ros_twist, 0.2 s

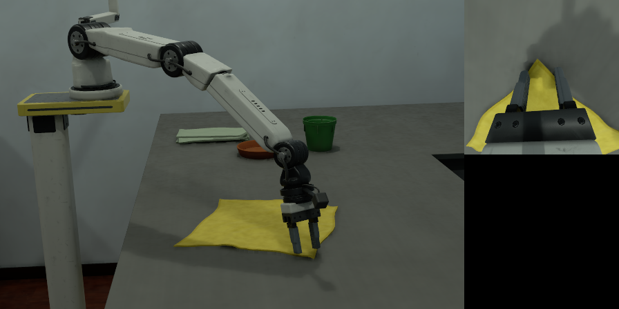R 586 -460 24, 13 -25 -96, -90 -45 0, 35. Camera 396 -1712 571, 3 96 -27, 100 -4 -3

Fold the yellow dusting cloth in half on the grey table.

twist: {linear: {x: 0.000, y: 0.000, z: -0.013}, angular: {x: 0.00, y: 0.00, z: 0.00}}
gripper: {position: 0.035}
